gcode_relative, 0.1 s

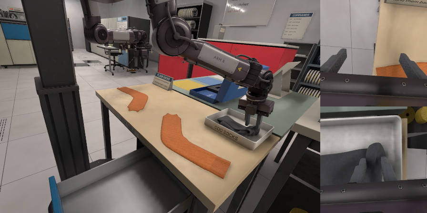R 515 -457 228, 28 -10 -96, 0 -99 11, 30. L 456 360 321, 0 0 -100, 0 -100 0, 110. Base. Camera -154 -623 530, 59 69 -42, 78 -62 8

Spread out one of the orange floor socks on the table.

T1 G91 G1 X-4.2 Y7.7 Z16.5 A-0.5 B0.6 C2.5 S30.2
T2 G91 G1 X-5.2 Y-2.0 Z-2.4 A0.0 B0.0 C0.0 S106.0
